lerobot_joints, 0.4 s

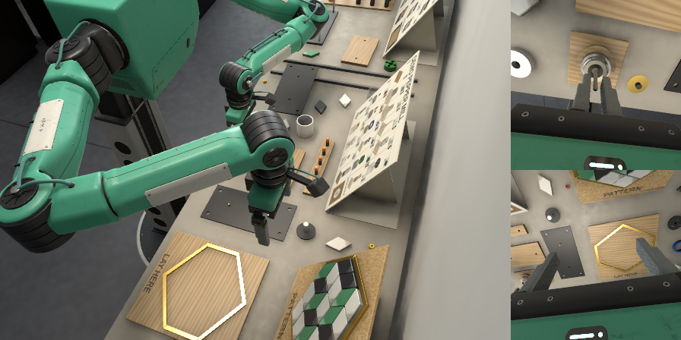R joints 96 63 -89 102 -86 96 -141, 572 -384 301, 0 0 -100, 0 -100 0, 110. L joints 61 18 -94 125 60 -95 107, 321 -5 82, 0 0 -100, 0 -100 0, 15. Torso joints 775. Base. Camera 764 -790 975, -31 57 -77, 92 37 -10
{"right_j1.pos": 95.6, "right_j2.pos": 63.1, "right_j3.pos": -88.8, "right_j4.pos": 101.7, "right_j5.pos": -86.4, "right_j6.pos": 95.6, "right_j7.pos": -141.1, "right_grip.pos": 100, "left_j1.pos": 61.3, "left_j2.pos": 18.0, "left_j3.pos": -94.1, "left_j4.pos": 125.3, "left_j5.pos": 60.3, "left_j6.pos": -95.4, "left_j7.pos": 106.9, "left_grip.pos": 13, "t1.pos": 774.7, "forward.pos": 0.0, "left.pos": 0.0, "turn_left.pos": 0.0}

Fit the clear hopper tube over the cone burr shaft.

{"right_j1.pos": 95.6, "right_j2.pos": 63.1, "right_j3.pos": -88.8, "right_j4.pos": 101.7, "right_j5.pos": -86.4, "right_j6.pos": 95.5, "right_j7.pos": -141.1, "right_grip.pos": 100, "left_j1.pos": 62.6, "left_j2.pos": 18.0, "left_j3.pos": -92.3, "left_j4.pos": 126.5, "left_j5.pos": 62.6, "left_j6.pos": -96.8, "left_j7.pos": 107.4, "left_grip.pos": 13, "t1.pos": 774.8, "forward.pos": 0.0, "left.pos": 0.0, "turn_left.pos": 0.0}
